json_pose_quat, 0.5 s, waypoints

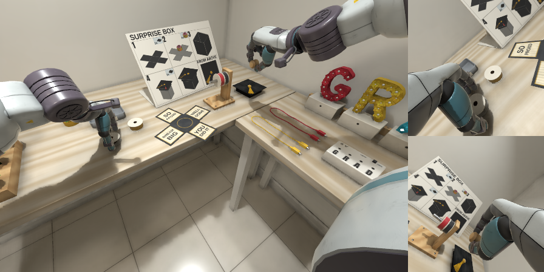R 618 -589 202, 46 -30 -84, 86 -8 50, 9, tips 22 38 153, 24 79 154, 9 56 78. L 776 -74 30, 0 0 -100, -94 34 0, 77, tips 21 -9 154, 30 -107 155, 6 -107 155. Camera 242 -52 436, 57 -46 -69, -63 -78 0
{"right": {"position": [0.618, -0.589, 0.202], "rotation": [0.276, 0.730, 0.621, 0.079], "gripper": 0.009, "thumb": [0.022, 0.038, 0.153], "index": [0.024, 0.079, 0.154], "middle": [0.009, 0.056, 0.078]}, "left": {"position": [0.776, -0.074, 0.030], "rotation": [0.001, -0.575, 0.818, 0.001], "gripper": 0.077, "thumb": [0.021, -0.009, 0.154], "index": [0.030, -0.107, 0.155], "middle": [0.006, -0.107, 0.155]}}

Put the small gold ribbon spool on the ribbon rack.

{"right": {"gripper": 0.000, "thumb": [0.026, 0.065, 0.144], "index": [0.028, 0.053, 0.145]}, "left": {"position": [0.781, -0.088, 0.059], "gripper": 0.078}}
